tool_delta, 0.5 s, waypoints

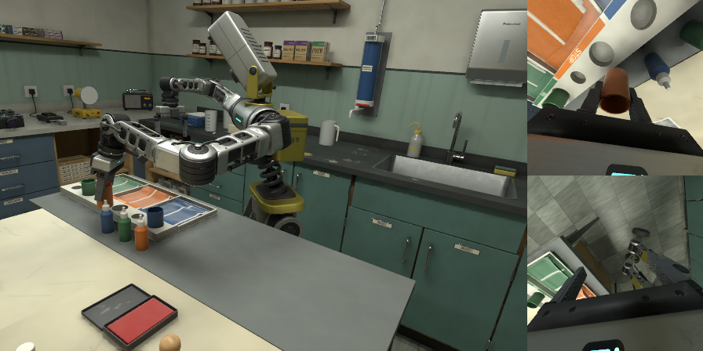R -368 304 1389, 6 100 -6, 76 0 65, 109. L -437 380 892, -24 97 -1, 2 0 -100, 43. Base. Camera 466, 2 31 95, 100 -7 0

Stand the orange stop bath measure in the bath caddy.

R500500500 L524471500500500500495 B500500500
